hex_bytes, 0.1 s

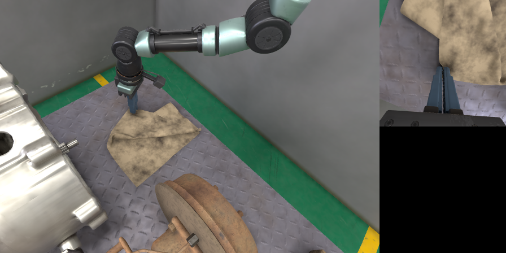R -93 587 426, 0 100 0, -30 0 -95, 2. Camera 600, 13 84 53, 99 -15 0

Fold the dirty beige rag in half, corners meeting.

81A83A7667F68057D6FFF
